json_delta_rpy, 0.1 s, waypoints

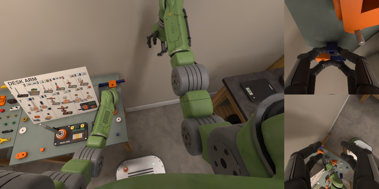R 653 -202 338, 14 9 -99, -84 -52 -16, 49, tips 19 -33 146, 18 32 147, -18 33 147, -18 -34 147. L 615 114 35, 64 10 -77, -16 99 0, 21, tips 19 19 145, 18 -19 145, -18 -4 140, -18 6 141. Base. Camera 100 -13 860, 48 -9 -87, -19 -98 0

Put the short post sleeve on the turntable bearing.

{"right": {"position": {"x": -0.4, "y": 1.0, "z": 0.4}, "rotation": {"roll": -0.2, "pitch": 0.2, "yaw": 0.0}, "thumb": {"thumb_x": -0.1, "thumb_y": -0.2, "thumb_z": 0.1}, "index": {"index_x": 0.0, "index_y": 0.7, "index_z": 0.0}, "middle": {"middle_x": 0.0, "middle_y": 0.3, "middle_z": -0.6}, "ring": {"ring_x": 0.0, "ring_y": -0.7, "ring_z": 0.3}}, "left": {"position": {"x": -2.7, "y": 0.4, "z": 14.3}, "rotation": {"roll": 0.5, "pitch": 0.6, "yaw": 0.1}, "grip": 0.05, "thumb": {"thumb_x": 0.0, "thumb_y": -28.3, "thumb_z": -13.8}, "index": {"index_x": 0.0, "index_y": 39.1, "index_z": -22.0}, "middle": {"middle_x": 0.0, "middle_y": 22.9, "middle_z": -14.2}, "ring": {"ring_x": 0.0, "ring_y": -24.0, "ring_z": -14.2}}, "base": {"forward": 0.1, "left": 0.7, "turn_left": 0.0}}
